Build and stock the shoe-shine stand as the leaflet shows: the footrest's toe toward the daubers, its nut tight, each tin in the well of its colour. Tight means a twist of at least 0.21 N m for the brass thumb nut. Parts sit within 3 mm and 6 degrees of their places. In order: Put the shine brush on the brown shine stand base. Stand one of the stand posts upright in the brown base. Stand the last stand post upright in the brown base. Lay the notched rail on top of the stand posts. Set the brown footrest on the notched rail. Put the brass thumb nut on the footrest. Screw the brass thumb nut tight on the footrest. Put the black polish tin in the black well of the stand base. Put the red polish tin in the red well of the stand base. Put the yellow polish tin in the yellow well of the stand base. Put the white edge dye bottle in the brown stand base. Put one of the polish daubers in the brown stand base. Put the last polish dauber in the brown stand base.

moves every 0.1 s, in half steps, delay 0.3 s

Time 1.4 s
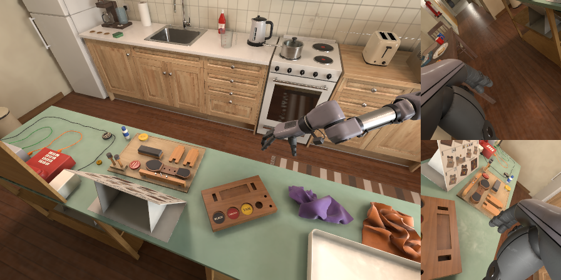C546 R564650381500600500406500534096t515488623i526605624m505606625r484606622l460602603e668587374 L454659189500600500594500466096t515512623i526395624m505394625r484394622l460398603e553637169

hold
R502494496504506499500
R506484488509514499500e507550485
R511470477513524498500e507592468
R516456474516532498500e492636451
R527442468516544498500e477640440
R536432464511552502500e450648425
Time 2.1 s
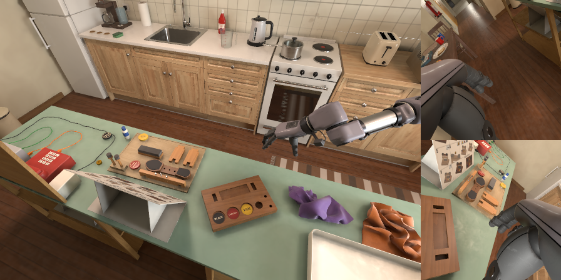C546 R565648380501600504409499540096t515488623i526605624m505606625r484606622l460602603e669590372 L454659189500600500594500466096t515512623i526395624m505394625r484394622l460398603e553637169

R547432459505554504500e429642416
R550440456501552504500
R538464470497536502500
R517486485497518500500
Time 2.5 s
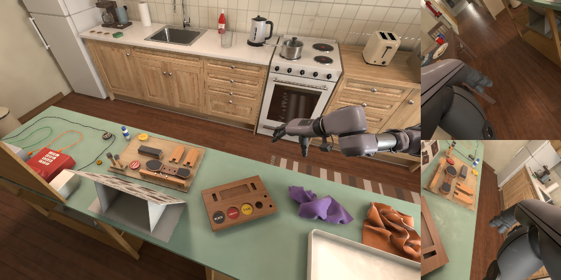C546 R570635373502599513426493567096t515488623i526605624m505606625r484606622l460602603e665617361 L455659189500600500594500466096t515512623i526395624m505394625r484394622l460398603e553637169

R506496498
R502500499
hold
hold
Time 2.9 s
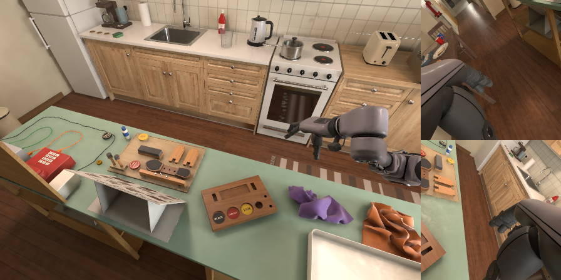C546 R576629368502599510443493582096t515488623i526605624m505606625r484606622l460602603e650637346 L454659189500600500594500466096t515512623i526395624m505394625r484394622l460398603e553637169

hold
Rr501490501l501498501
Rr504458494l505476507
Rr505437467l511447495
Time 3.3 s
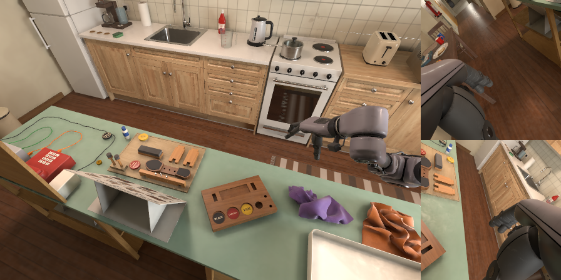C546 R576629368503599511442493581096t515488623i526605624m505606625r484606622l460602603e650636346 L454659189500600500594500466096t515512623i526395624m505394625r484394622l460398603e553637169

Rr503451447l512441467
Rr501480459l507464454
Rr500498479l501492467
Rr500500492l499502486
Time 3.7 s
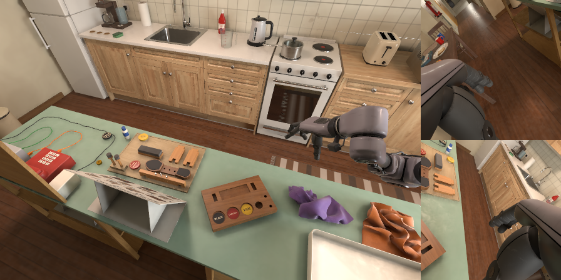C546 R576629368503599511442493581096t515488623i526605624m505606625r489542589l472546596e650636346 L454659189500600500594500466096t515512623i526395624m505394625r484394622l460398603e553637169

Rl500501494
Rr500500498 B500498501
B501494505
B503489511
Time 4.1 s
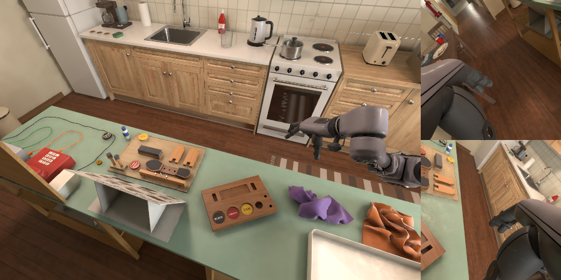C546 R576629368503599511442493581096t515488623i526605624m505606625r489540567l473538562e650636346 L454659189500600500594500466096t515512623i526395624m505394625r484394622l460398603e553637169

B505483517
B507476522
B508471526
B509465532
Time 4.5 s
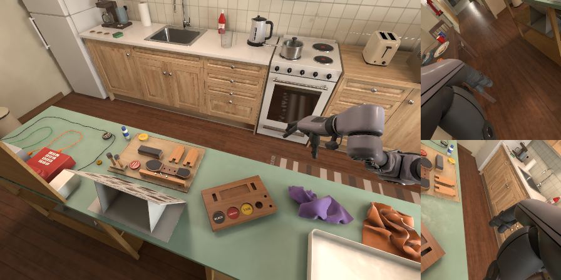C546 R573629370503599511440493580096t515488623i526605624m505606625r489540566l473538560e648637351 L456659188500600500595500468096t515512623i526395624m505394625r484394622l460398603e555637171

B511460537
B513454542
B515450546
B516447549
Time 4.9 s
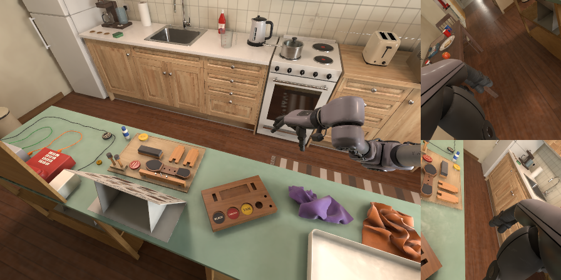C546 R565629378502599511434493575096t515488623i526605624m505606625r489540566l473538560e642637362 L461659188500600500597500475096t515512623i526395624m505394625r484394622l460398603e560637176

B517442554
B518440556
B520435561
B521433563
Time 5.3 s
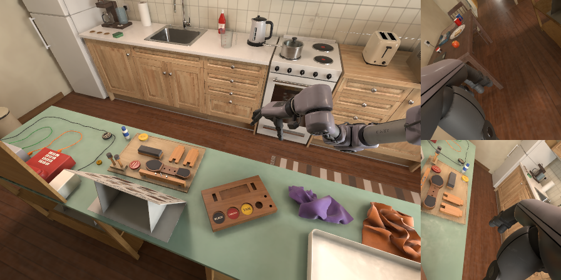C546 R547629390501599511425493566096t515488623i526605624m505606625r489540566l473538560e626637383 L471659188500600500599500489096t515512623i526395624m505394625r484394622l460398603e570637189

B522430565
B522428567
B522428567
B522428568
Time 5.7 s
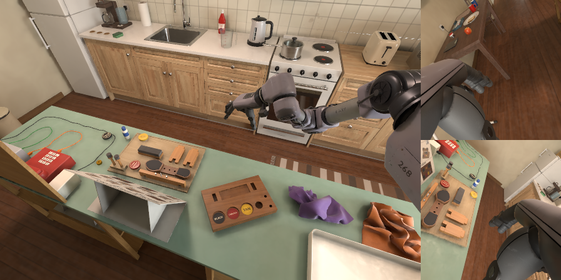C546 R523629401499599511415493552096t515488623i526605624m505606625r489540566l473538560e603637408 L483659189500600500600500506096t515512623i526395624m505394625r484394622l460398603e580637207

B523427569
B523427568
B524425570
B523427568
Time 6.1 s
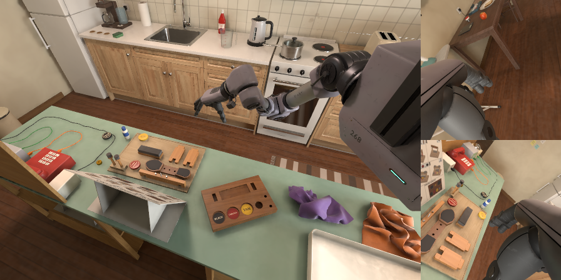C546 R490629409496599511405493532096t515488623i526605624m505606625r489540566l473538560e562637435 L497659193500600500596500528096t515512623i526395624m505394625r484394622l460398603e588637235

B523428567
B521431564
B520434562
B519438559
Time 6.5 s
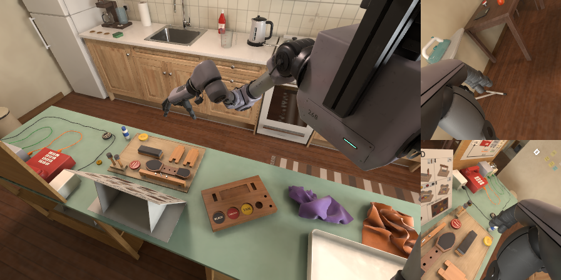C546 R459629410494599510401493512096t515488623i526605624m505606625r489540566l473538560e524637450 L509659200500600500589500546096t515512623i526395624m505394625r484394622l460398603e590637258

B519439557
B517443553
B516446550
B514451546
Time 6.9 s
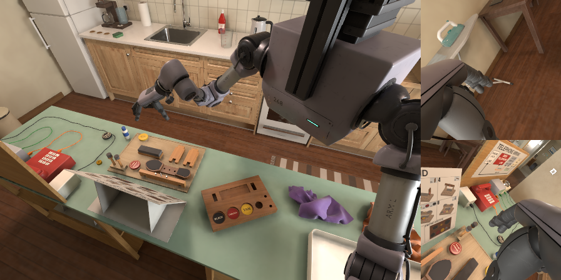C546 R435629406493599509400493497096t515488623i526605624m505606625r489540566l473538560e498637455 L517659206500600500580500560096t515512623i526395624m505394625r484394622l460398603e589637274

B512456541
B511461536
B509467531
B508471527
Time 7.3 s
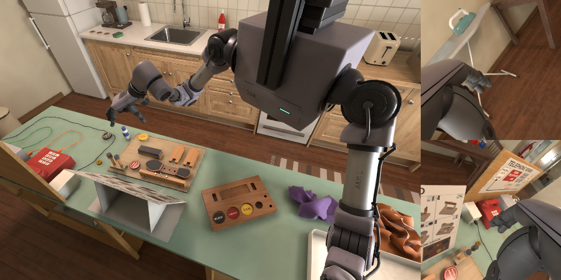C546 R412629399492599508402493481096t515488623i526605624m505606625r489540566l473538560e463637457 L524659214500600500570500571096t515512623i526395624m505394625r484394622l460398603e584637295

B506477521
B505483516
B503489510
B501495505
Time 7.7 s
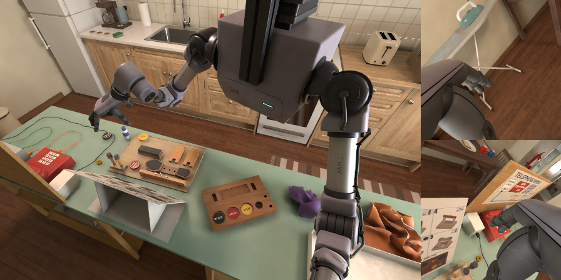C546 R402629394491599507404493474096t515488623i526605624m505606625r489540566l473538560e450637456 L527659218500600500565500576096t515512623i526395624m505394625r484394622l460398603e581637302

B498497503
B494496506
B489493511
B484489517
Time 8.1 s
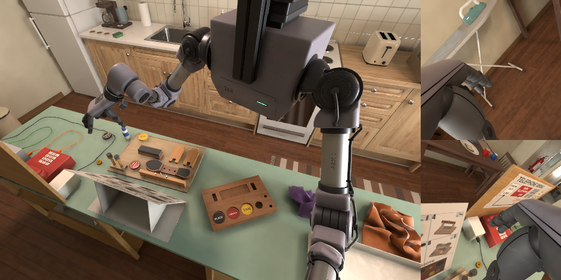C546 R399629392491599506404493472096t515488623i526605624m505606625r489540566l473538560e443636456 L528659219500600500563500578096t515512623i526395624m505394625r484394622l460398603e579637306

B479485522
B473481528
B468479532
B465476537
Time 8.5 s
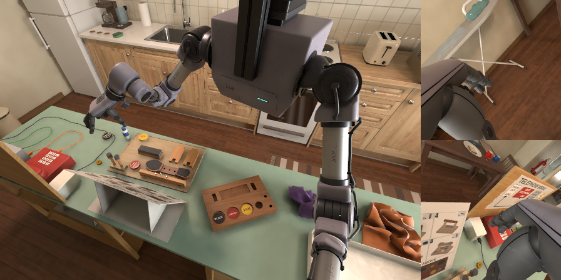C546 R400629393491599506406493468096t515488623i526605624m505606625r489540566l473538560e441637459 L537659226500600500559500581096t515512623i526395624m505394625r484394622l460398603e584637315

B461473541
B458470545
B454467548
B450464552
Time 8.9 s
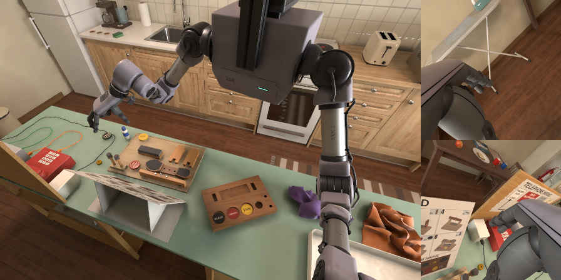C546 R402629396490599505410493458096t515488623i526605624m505606625r489540566l473538560e437637465 L556659245500600500550500586096t515512623i526395624m505394625r484394622l460398603e594637338

B446461556
B445460558
B444459560
B441457563
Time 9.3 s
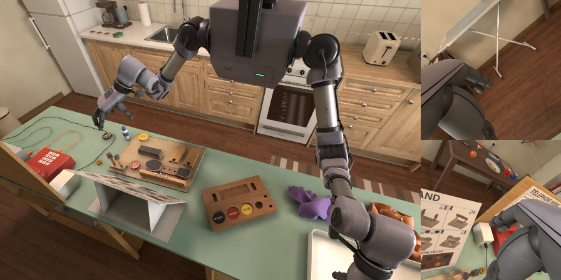C546 R405629402489599504417493445096t515488623i526605624m505606625r489540566l473538560e429637475 L580659275500600500537500593096t515512623i526395624m505394625r484394622l460398603e604637372

B439456565
B439455565
B437453567
B438454566
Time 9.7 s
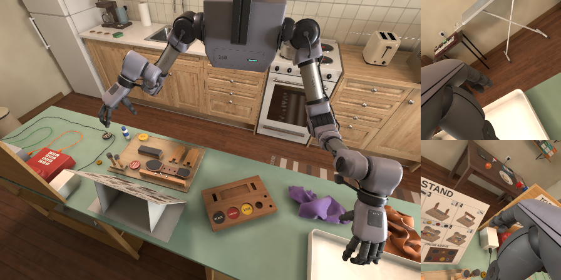C546 R408629408489599502428493431096t515488623i526605624m505606625r489540566l473538560e418637484 L603659314500600500520500598096t515512623i526395624m505394625r484394622l460398603e608637414

B438455566
B438455566
B439455565
B440456564
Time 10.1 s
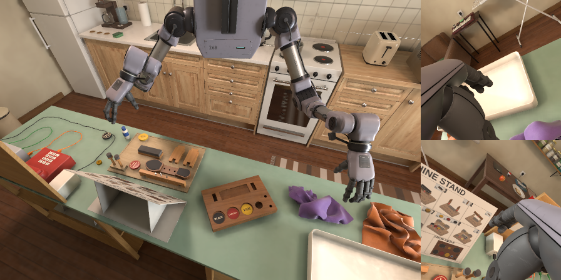C546 R410629414489599500443493418096t515488623i526605624m505606625r489540566l473538560e405637491 L619659360500600500501500600096t515512623i526395624m505394625r484394622l460398603e605637459

B442457562
B445460558
B447462556
B449464554
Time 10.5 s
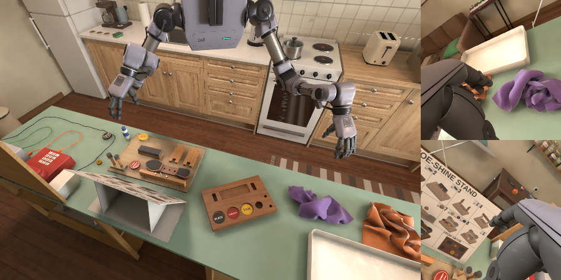C546 R410629422489599498459493409096t515488623i526605624m505606625r489540566l473538560e391637496 L625659406500600500482500598096t515512623i526395624m505394625r484394622l460398603e594637501

B452466550
B458470545
B461473541
B464475538
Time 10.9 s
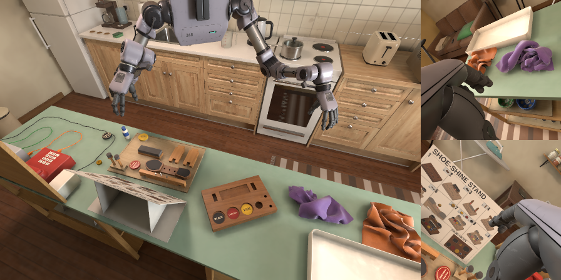C546 R409629427489599496471493404096t515488623i526605624m505606625r489540566l473538560e382637498 L625659441500600500469500595096t515512623i526395624m505394625r484394622l460398603e582637527

B469479532
B474482527
B479484523
B485486517
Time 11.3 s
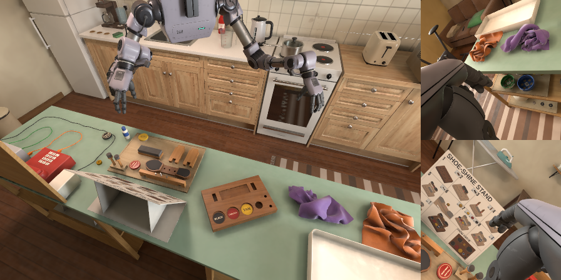C546 R408629431490599495484493402096t515488623i526605624m505606625r489540566l473538560e370637498 L620659473500600500457500590096t515512623i526395624m505394625r484394622l460398603e564637556

B490490512
B495495507
hold
hold
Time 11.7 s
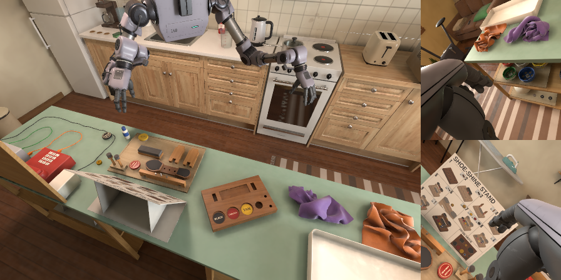C546 R406629432490599494489493401096t515488623i526605624m505606625r489540566l473538560e365637497 L616659485500600500452500588096t515512623i526395624m505394625r484394622l460398603e556637566

hold
hold
hold
R501524504502502499500t500503501i500497501m500497500
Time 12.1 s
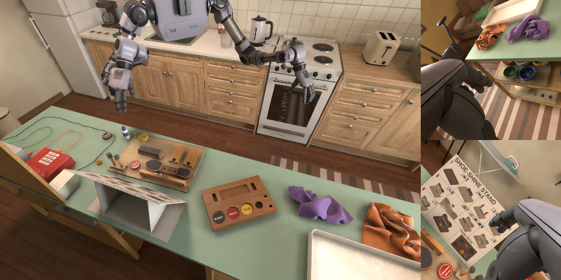C546 R407629432491599494490493401096t515488623i526605624m505606625r489540566l473538560e365636497 L616659486500600500452500588096t515512623i526395624m505394625r484394622l460398603e556637566

R499552508502504499500t500506501i499494501m500493500
R501580514502506496500t500509501i499491501m500491500
R500598517502508496500t500510500i499491500m500490500
R500616520502510496500t500510500i499491500m500490500
R499626523501510494500t500510500i499490500m500489500
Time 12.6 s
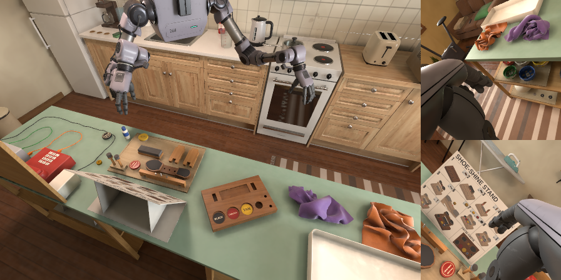C546 R407636433491600495488494401093t515493624i525600626m505601625r489540566l473538560e367641506 L616659486500600500452500588096t515512623i526395624m505394625r484394622l460398603e556637566

R499630523501510494500t500506500i500496500m500495500
R499626523501510494500t500505500i500497500m500495500
R500618520502510496500t500504500m500498500
R500606520502510496500t500516499i500493500m500492499r500501498l500500498
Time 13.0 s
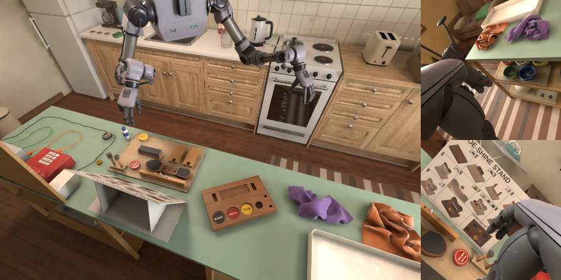C546 R407660438495600497481496402068t515505624i524588626m505588625r489540566l473538560e374648527 L616659486500600500452500588096t515512623i526395624m505394625r484394622l460398603e556637566

R501590514501508494500t500501500i500499500m500499500r500501500l500499500
R499578513501506494500i500499499r500500501l500500501
R500562510500504497500l500500501
R500548507500504497500
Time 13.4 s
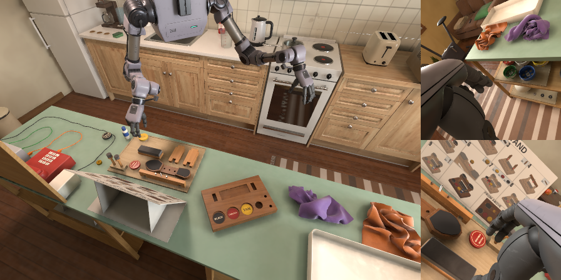C546 R407683442498600500474499403052t515516624i524583626m505582625r489540565l473538559e379650539 L616659486500600500452500588096t515512623i526395624m505394625r484394622l460398603e555637566

R502530506i500501500
hold
hold
hold
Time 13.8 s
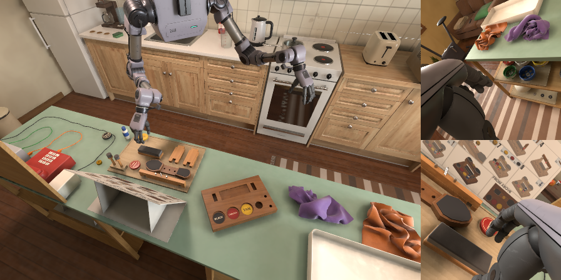C546 R407696444500600500471501404060t515510624i524584625m505584625r489540566l473537560e381650543 L616659486500600500452500588096t515512623i526395624m505394625r484394622l460398603e555637566

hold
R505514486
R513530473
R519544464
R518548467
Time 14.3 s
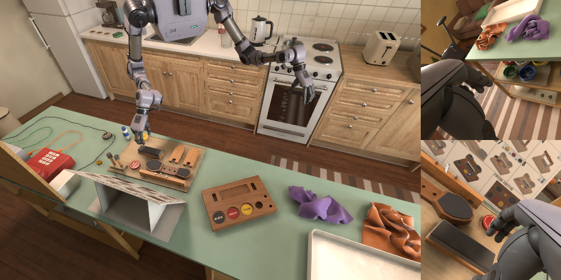C546 R407696444500600500471500404060t515509624i524584625m505584625r489540566l473537560e381650543 L616659486500600500452500588096t515512623i526395624m505394625r484394622l460398603e555637566

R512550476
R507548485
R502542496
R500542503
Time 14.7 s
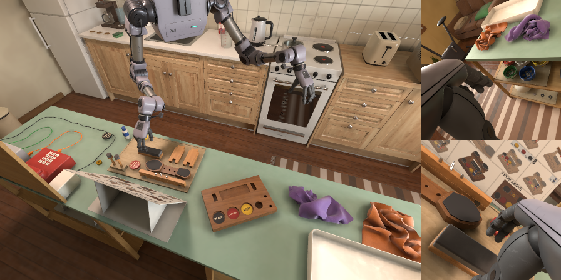C546 R410704438500600501471501404060t515509624i524584625m505584625r489540566l473537560e387652537 L616659486500600500452500588096t515512623i526395624m505394625r484394622l460398603e555637566

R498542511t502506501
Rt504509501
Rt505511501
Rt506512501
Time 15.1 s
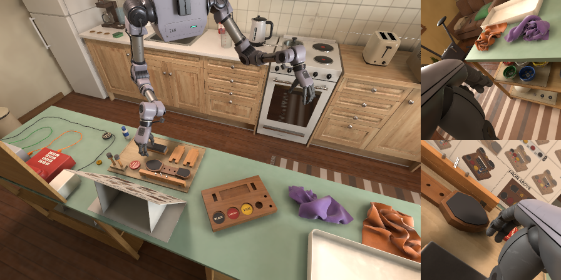C546 R412709434501600501472502404067t512502624i524584625m505584625r489540566l473537560e389653534 L616659486500600500452500588096t515512623i526395624m505394625r484394622l460398603e555637566

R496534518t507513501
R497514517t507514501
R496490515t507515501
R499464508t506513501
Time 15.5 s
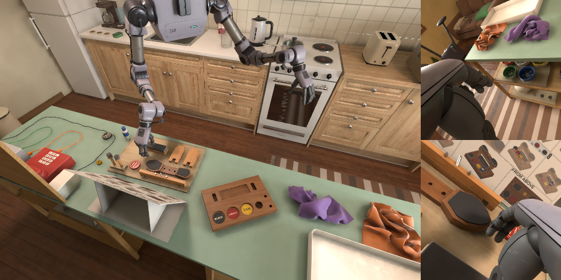C546 R412709434502600504472505404067t512503624i524584625m505584625r489540566l473537560e389653533 L616659486500600500452500588096t515512623i526395624m505394625r484394622l460398603e555637566

R497444500t503505500
R499442498t498495500
R500454500t496492500
R500474500498500501500t497493500
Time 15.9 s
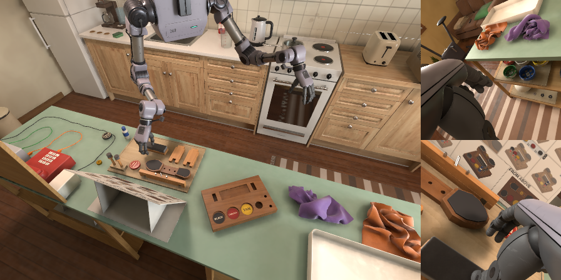C546 R412706436501600502471503404053t518517625i524584625m505584625r489540566l473537560e388653535 L616659486500600500452500588096t515512623i526395624m505394625r484394622l460398603e556637566

hold
hold
hold
R502500520
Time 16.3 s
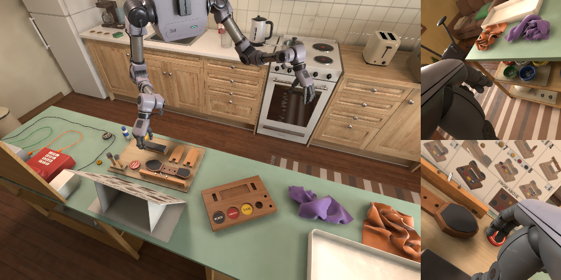C546 R411697436500600500471500404059t516511625i524585625m505584625r489540566l473537560e387652535 L616659486500600500452500588096t515512623i526395624m505394625r484394622l460398603e556637566

R506498543500502500500
R506500560
R508500559500504500500
R505500551
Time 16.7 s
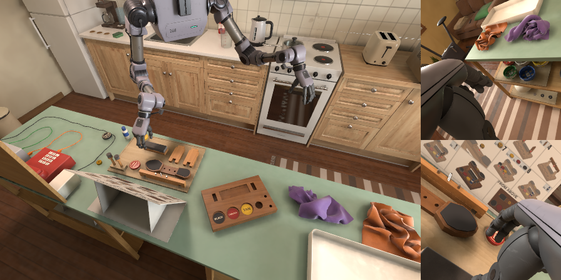C546 R412696440500600500470500404060t515510625i524585625m505584625r489540566l473537560e388652539 L616659486500600500452500588096t515512623i526395624m505394625r484394622l460398603e556637566

R505502541
R503502525
R501500509
hold
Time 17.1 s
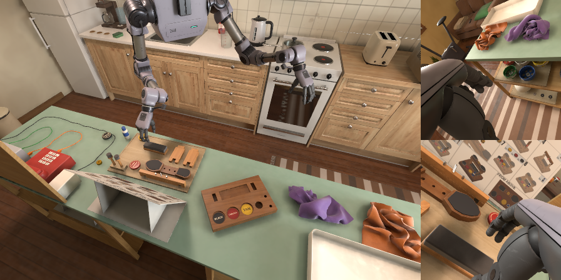C546 R413696451500600500469500405060t515510625i524585625m505584625r489540566l473537560e391651551 L616659486500600500452500588096t515512623i526395624m505394625r484394622l460398603e556637566

hold
R507516485
R514532472
R517544463
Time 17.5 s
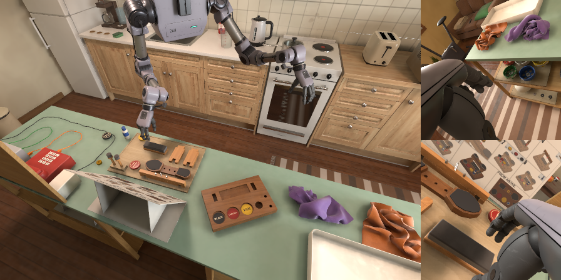C546 R413696452500600500469500405060t515510625i524585625m505584625r489540566l473537560e391650552 L616659486500600500452500588096t515512623i526395624m505394625r484394622l460398603e556637566

R517548465
R512548476
R508548487
R504542495
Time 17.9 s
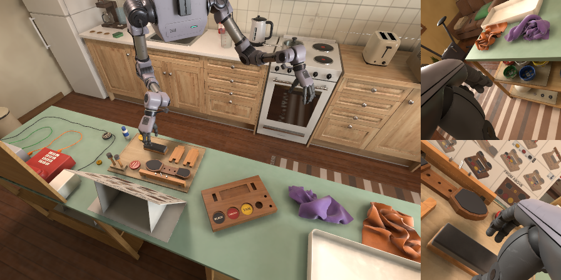C546 R416703446500600500469500405060t515509625i524585625m505584625r489540566l473537560e394652547 L616659486500600500452500588096t515512623i526395624m505394625r484394622l460398603e555637566

R500534497
R500520500
hold
hold
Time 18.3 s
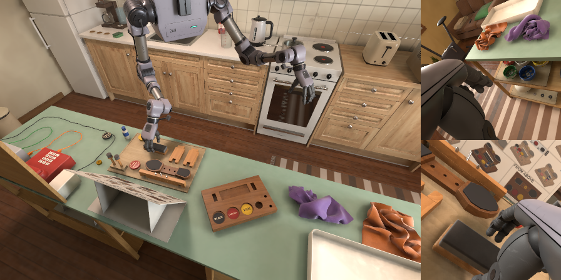C546 R417712444500600500469500405060t515509625i524585625m505584625r489540566l473537560e396653543 L616659486500600500452500588096t515512623i526395624m505394625r484394622l460398603e555637566

hold
Rt500501500i500498501m500498500
Rt500504500i499494501m500495500
Rm500495500
Rt500504500i500496500m500495500
Rt500504500i500495500m500495500
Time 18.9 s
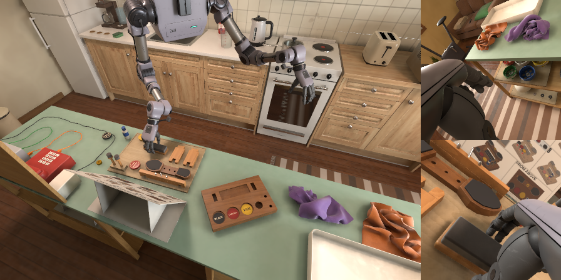C546 R417714444500600500469500405059t515510625i524583626m505583625r489540566l473537560e396653543 L616659486500600500452500588096t515512623i526395624m505394625r484394622l460398603e556637566

Rt500504500i499494500m500495500
Rt499504500i499494500m500495500
Rt499504500i499493500m500495500
Rt500505500i500499500m500495500
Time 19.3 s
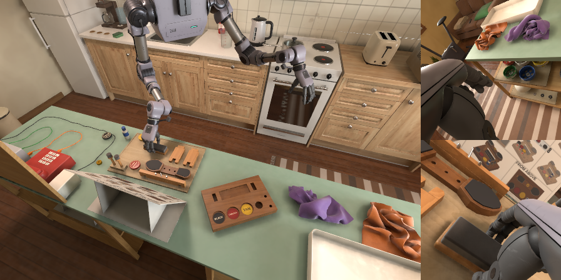C546 R417714444500600500469500405047t516515625i523576626m505576625r489540566l473537560e396653543 L616659486500600500452500588096t515512623i526395624m505394625r484394622l460398603e556637566

Rt500500499m500495500
Rt501506499i500494499m500498499r500500499
Rt501509499i499492499m500497499r500500498l500500498
Rr500500497
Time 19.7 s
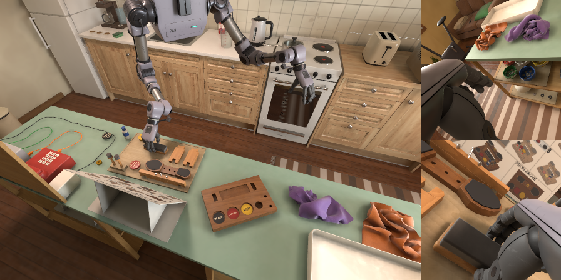C546 R417714444500600500469500405039t515518625i523572626m505571626r489540566l473537560e396653543 L616659486500600500452500588096t515512623i526395624m505394625r484394622l460398603e556637566

Rt501510499m500496499l500500498
Rt501511498i500494498r500501498l500501498
Rt501512498i499493498r500501498
R500498500t501513497m500495498r500501498l500501498
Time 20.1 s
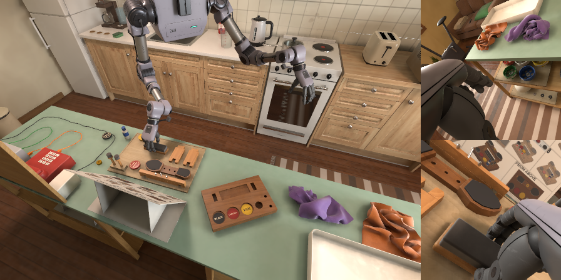C546 R417714444500600500469500405037t515519625i523570626m505571625r489540564l473537558e396653543 L616659486500600500452500588096t515512623i526395624m505394625r484394622l460398603e556637566

R502480499
R501462494t501514497i499491498m500494498r500500498l500500498
R498448474500498500500t501516497
R496444451500494500500
R494440427500488500500t501518497i499490498m500492498r500500499l500501499
R495444415500486500500t502519496i499489497r500501499
